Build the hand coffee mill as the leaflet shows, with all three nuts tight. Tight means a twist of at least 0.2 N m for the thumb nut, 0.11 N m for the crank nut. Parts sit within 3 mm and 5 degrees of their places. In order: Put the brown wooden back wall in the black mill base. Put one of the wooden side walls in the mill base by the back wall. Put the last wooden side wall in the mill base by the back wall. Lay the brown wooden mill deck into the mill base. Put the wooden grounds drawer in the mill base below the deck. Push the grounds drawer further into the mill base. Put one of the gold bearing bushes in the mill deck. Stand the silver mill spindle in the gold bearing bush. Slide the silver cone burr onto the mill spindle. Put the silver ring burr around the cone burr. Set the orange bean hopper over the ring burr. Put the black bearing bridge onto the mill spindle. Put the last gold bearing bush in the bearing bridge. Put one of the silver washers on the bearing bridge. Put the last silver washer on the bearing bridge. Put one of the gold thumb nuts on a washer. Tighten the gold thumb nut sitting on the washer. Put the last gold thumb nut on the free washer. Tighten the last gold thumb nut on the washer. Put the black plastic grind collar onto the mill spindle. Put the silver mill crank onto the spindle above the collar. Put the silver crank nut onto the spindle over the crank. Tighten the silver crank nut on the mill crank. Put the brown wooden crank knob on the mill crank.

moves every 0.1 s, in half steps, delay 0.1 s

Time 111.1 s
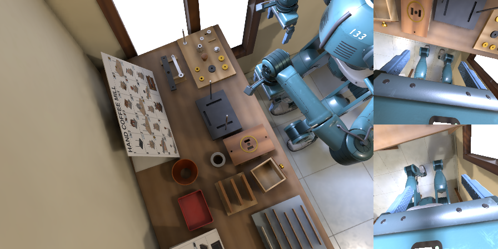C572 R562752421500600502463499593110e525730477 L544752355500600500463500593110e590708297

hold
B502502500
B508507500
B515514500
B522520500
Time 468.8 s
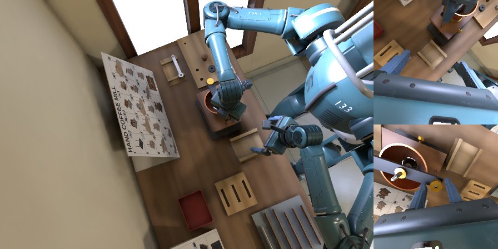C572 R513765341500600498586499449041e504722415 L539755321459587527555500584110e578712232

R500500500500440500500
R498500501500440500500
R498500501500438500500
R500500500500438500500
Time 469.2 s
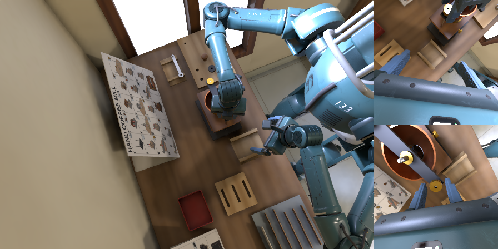C572 R513765341501600499600499493041e504723415 L539755321459587527555500584110e578712232

R500500500500440500500
R500500500501438502500
R500500500501438502500
R502500499500440500500
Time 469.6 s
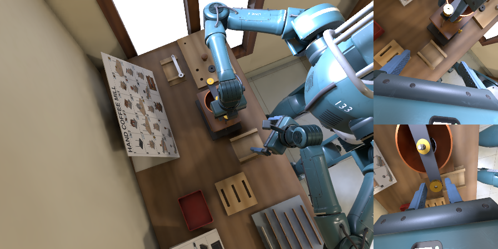C572 R513765342501600500592500539041e504723415 L539755321459587527555500584110e578712232

R502500499500444500500
R500500500500466500500
hold
hold
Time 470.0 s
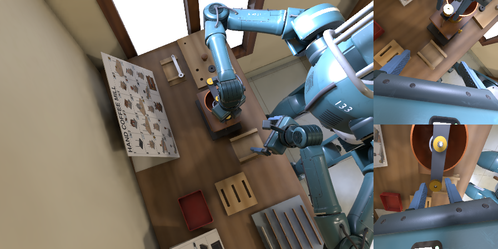C572 R513765342501600500575500566041e504724415 L539755321459587527555500584110e578712232

hold
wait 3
R500500500500500500497
hold
R500500500500500500497
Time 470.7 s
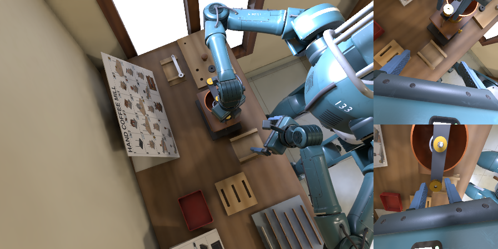C572 R513765342501600500575500566038e504724415 L539755321459587527555500584110e578712232

hold
R500500500500500500497
hold
R500500500500500500497
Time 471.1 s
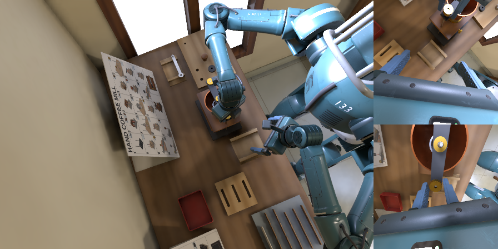C572 R513765342501600500575500566032e504724415 L539755321459587527555500584110e578712232

hold
R500500500500500500497
hold
R500500500500500500497
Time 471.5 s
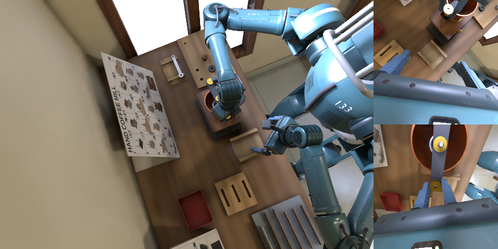C572 R513765342501600500575500566027e504724415 L539755321459587527555500584110e578712232

hold
R500500500500500500497
hold
hold
R500500500500500500497
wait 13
R500500500500508500500
R500500500500536500500
R500500500500564500500
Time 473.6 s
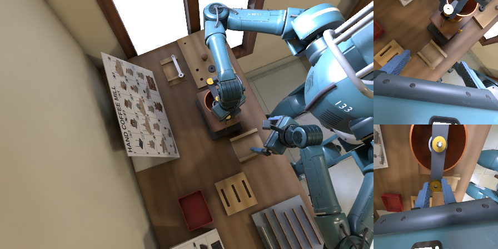C572 R513765342501600500579499561026e504724415 L539755321459587527555500584110e578712232

R500500500500578500500
R500500500500580500500
R500500500499580498500
R499500498499580498500
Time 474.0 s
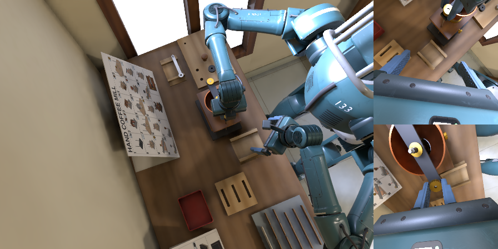C572 R513765341501600499600499509026e504724415 L539755321459587527555500584110e578712232

R499500498500580500500
R499500498500578500500
R500500500500578500500
R500500500500578500500
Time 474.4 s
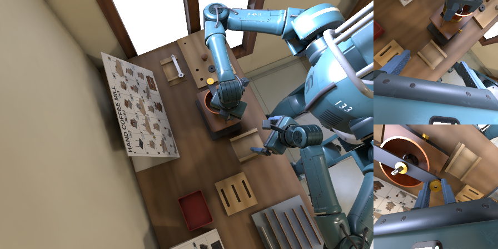C572 R513765341501600499587499451026e504724415 L539755321459587527555500584110e578712232

R500500500500578500500
R500500500500580500500
R500500500500580500500
R500500500500580500500
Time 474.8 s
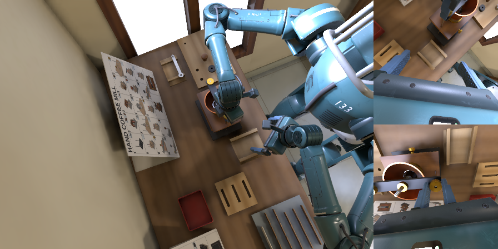C572 R512765341500600499545499410026e504724415 L539755321459587527555500584110e578712232

R500500500500580500500
R500500500500580500500
R500500500500578500500
R500500500500578500500
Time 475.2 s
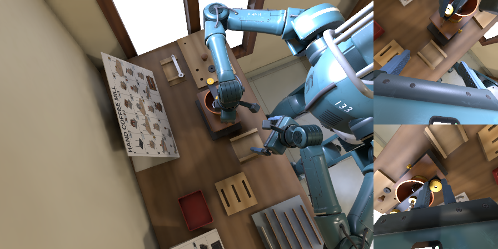C572 R512765341499600499486499401026e504723415 L539755321459587527555500584110e578712232

R500500500500580500500
R500500500500580500500
R500500500500572500500
R500500500500542500500
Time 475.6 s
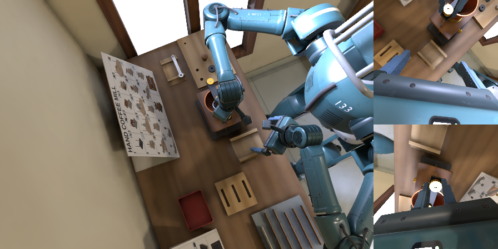C572 R512765341499600500433499426026e504723415 L539755321459587527555500584110e578712232

hold
R500500500500502500500
hold
hold
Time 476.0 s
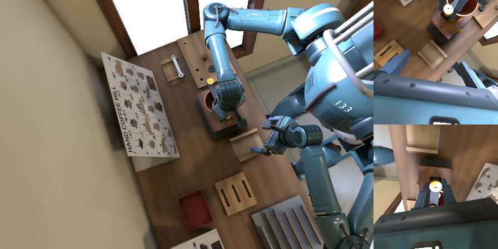C572 R512765341499600500425499434026e504723415 L539755321459587527555500584110e579712232

R500500500500500500515
hold
hold
hold
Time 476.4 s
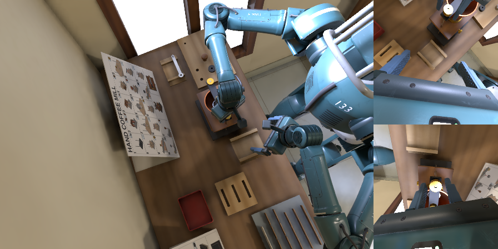C572 R512765341499600500424499434041e504723415 L539755321459587527555500584110e578712232

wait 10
R500500500500494500500
R500500500500472500500
R500500500500450500500
R500500500500440500500
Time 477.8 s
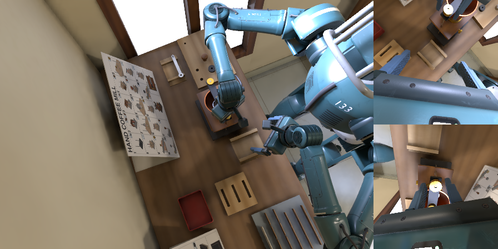C572 R512765341499600500431499428041e504723415 L539755321459587527555500584110e578712232

R500500500500438500500
R500500500500438500500
R500500500500440500500
R500500500500440500500
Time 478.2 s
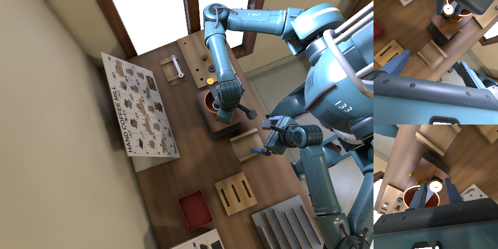C572 R512765341499600499471499404041e504724415 L539755321459587527555500584110e578712232

R500500500500438500500
R500500500501438502500
R500500500501440502500
R500500500500440500500
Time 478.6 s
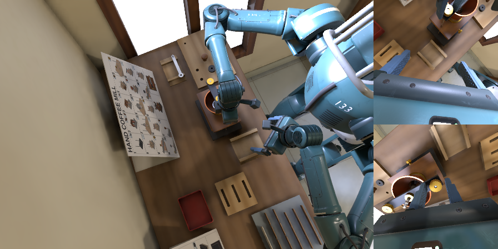C572 R512765341499600499516499401041e504724415 L539755321459587527555500584110e578712232

R500500500500438500500
R498500501500438500500
R500500500500440500500
R500500500500440500500
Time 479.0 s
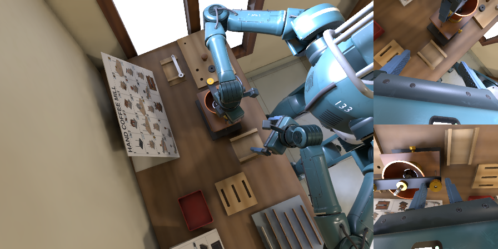C572 R512765341499600499559500419041e504725415 L539755321459587527555500584110e578712232

R500500500500438500500
R500500500500438500500
R500500500500440500500
R498500501500440500500
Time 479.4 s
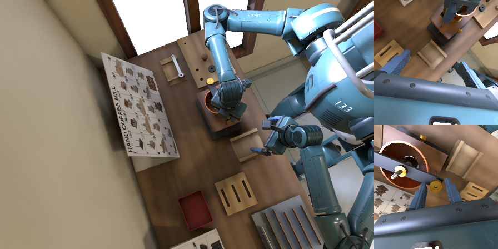C572 R513765341500600499589500454041e504725415 L539755321459587527555500584110e578712232

R498500501500438500500
R500500500500438500500
R500500500500440500500
R500500500500440500500
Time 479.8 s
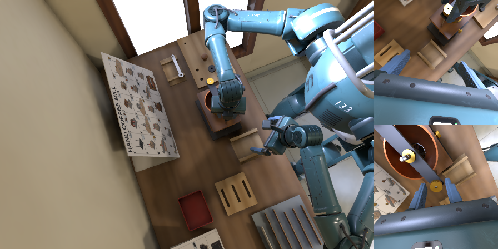C572 R513765341500600499600500499041e504726415 L539755321459587527555500584110e578712232

R500500500500438500500
R502500499500438500500
R502500499500440500500
R500500500500446500500
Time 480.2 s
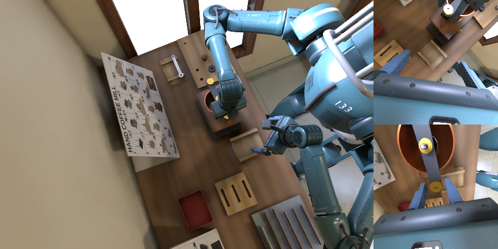C572 R513765342501600499590500544041e504726415 L539755321459587527555500584110e578712232

R500500500500466500500
hold
hold
R499500498
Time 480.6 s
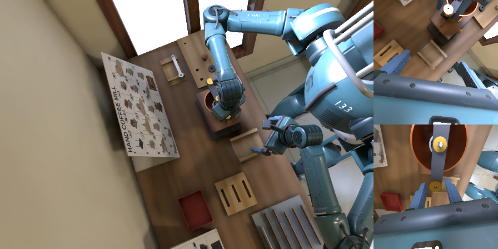C572 R513765342501600500575500566041e505726415 L539755321459587527555500584110e578712232

hold
hold
hold
R500500500500500500497
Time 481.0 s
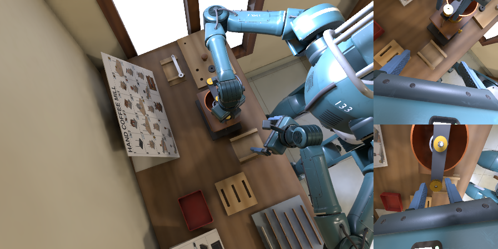C572 R513765341501600500575500566041e504726415 L539755321459587527555500584110e578712232

hold
R500500500500500500497
hold
R500500500500500500497
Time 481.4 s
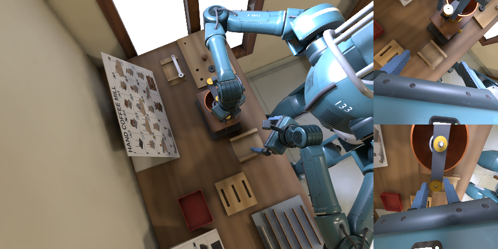C572 R513765341501600500575500566035e504726415 L539755321459587527555500584110e578712232

hold
R500500500500500500497
hold
R500500500500500500497
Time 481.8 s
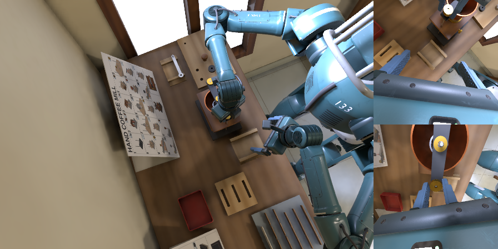C572 R513765341501600500575500566029e504726415 L539755321459587527555500584110e578712232

hold
R500500500500500500497
hold
R500500500500500500497
hold
hold
R500500500500500500497
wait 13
R500500500500508500500
R500500500500536500500
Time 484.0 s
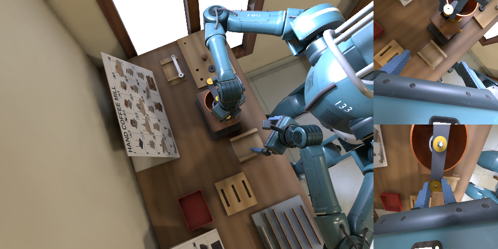C572 R513765342501600500575499566026e504726415 L539755321459587527555500584110e578712232

R500500500500564500500
R500500500500578500500
R500500500500580500500
R500500500500578500500
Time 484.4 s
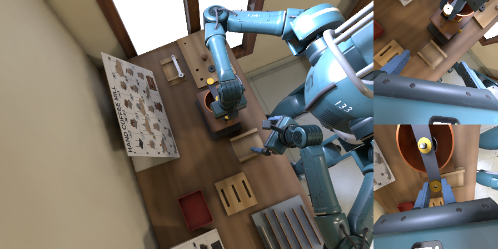C572 R513765341501600499595499530026e504726415 L539755321459587527555500584110e578712232

R500500500500580500500
R500500500500580500500
R500500500500578500500
R500500500500578500500
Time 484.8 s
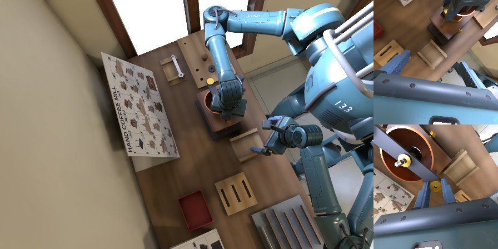C572 R513765341500600499596499471026e504726414 L539755321459587527555500584110e578712232

R500500500500580500500
R500500500500580500500
R500500500500578500500
R500500500500578500500
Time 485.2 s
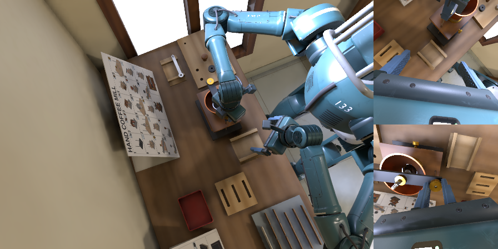C572 R512765341500600499563499422026e504726414 L539755321459587527555500584110e578712232

R500500500500580500500
R500500500500580500500
R500500500500580500500
R500500500500578500500
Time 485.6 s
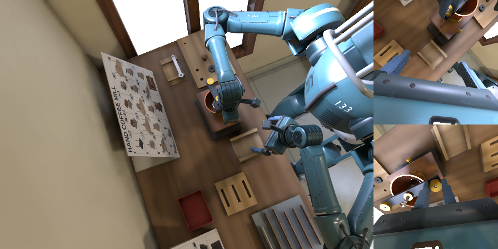C572 R512766341499600499508499400026e504726414 L539755321459587527555500584110e578712232

R500500500498578501500
R500500500498578501500
R500500500500580500500
R500500500499572498500
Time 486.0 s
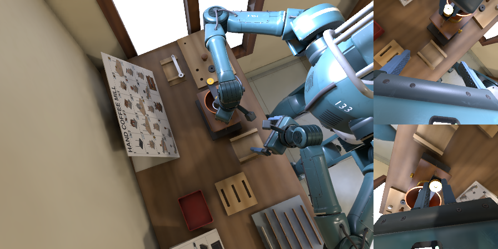C572 R512766341498600499451499413026e504727414 L539755321459587527555500584110e578712232

R500500500500542500500
R500500500500514500500
hold
hold
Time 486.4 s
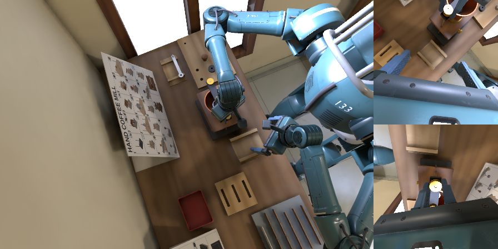C572 R512766341499600500424499434026e504727414 L539755321459587527555500584110e578712232

R500500500500500500515
hold
hold
hold
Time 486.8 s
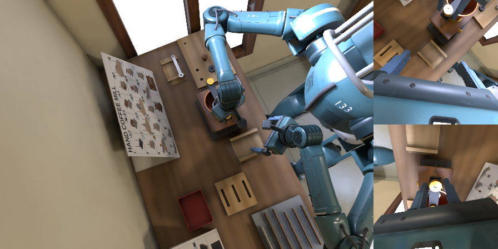C572 R512766341499600500424499435040e504727414 L539755321459587527555500584110e578712232

hold
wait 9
R500500500500494500500
R500500500500472500500
R500500500500450500500
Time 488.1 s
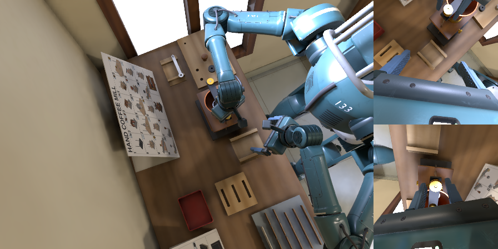C572 R512766341499600500427499431041e504727414 L539755321459587527555500584110e578712232

R500500500500440500500
R500500500500438500500
R500500500500438500500
R500500500500440500500
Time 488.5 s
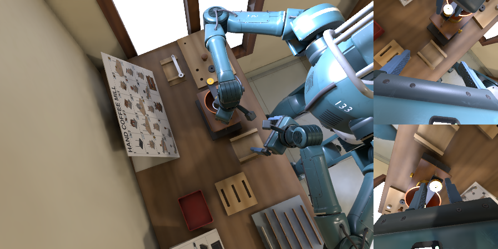C572 R512766341499600499465499406041e504727414 L539755321459587527555500584110e578712232

R500500500500440500500
R500500500500438500500
R502500499500438500500
R502500499500440500500
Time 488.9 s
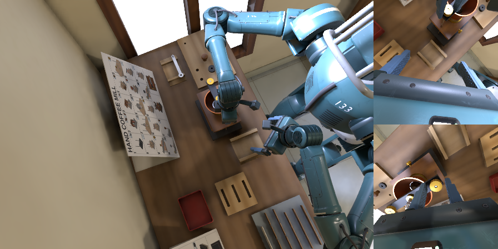C572 R512766341499600499510499401041e504727414 L539755321459587527555500584110e578712232

R500500500500440500500
R500500500500438500500
R499500498500438500500
R499500498500438500500
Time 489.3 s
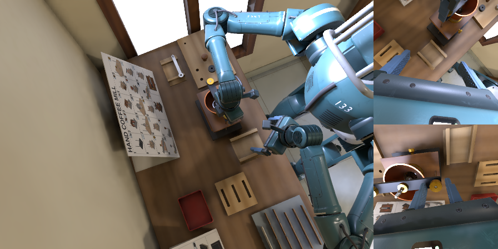C572 R513766341500600499554499416041e504727414 L539755321459587527555500584110e578712232

R500500500500440500500
R500500500500440500500
R500500500500438500500
R500500500500438500500
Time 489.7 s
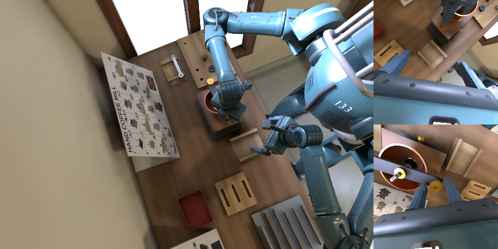C572 R513766341500600499586499449041e504728414 L539755321459587527555500584110e578712232

R500500500500440500500
R500500500500440500500
R498500501500440500500
R498500501500438500500
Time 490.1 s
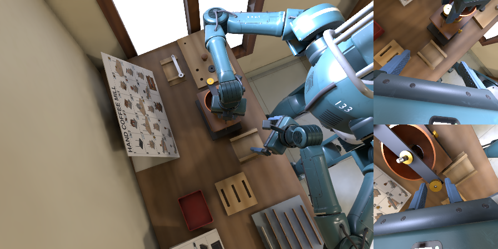C572 R513766341501600499600499492041e504728414 L539755321459587527555500584110e578712232

R500500500500438500500
R500500500500440500500
R500500500500438500500
R501500502500438500500
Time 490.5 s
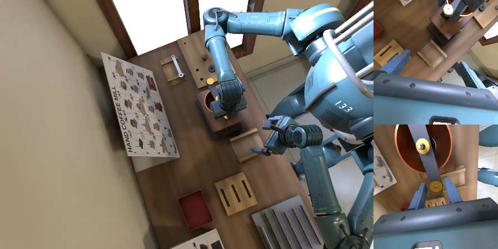C572 R513766341501600500592499538041e504728414 L539755321459587527555500584110e578712232

R501500502500446500500
R500500500500468500500
hold
hold
